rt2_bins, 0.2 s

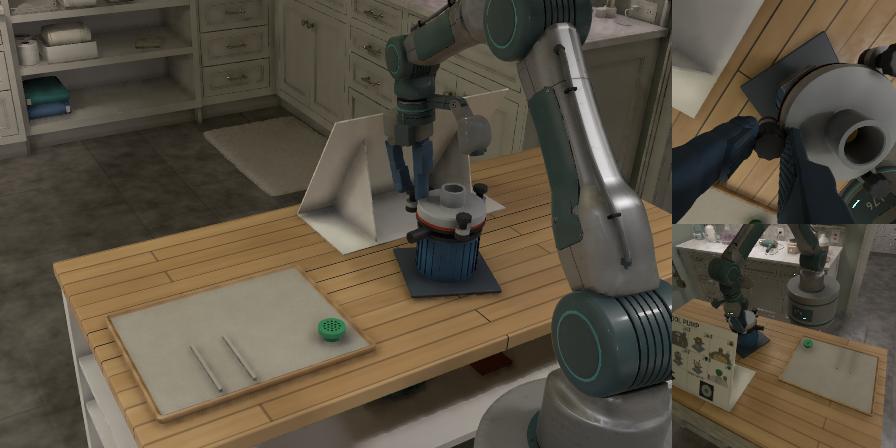R 611 -61 164, -13 -6 -99, -90 -41 14, 25. Camera -511 624 805, 80 -37 -48, -41 -91 2

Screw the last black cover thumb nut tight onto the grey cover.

0 127 133 128 127 127 40 225
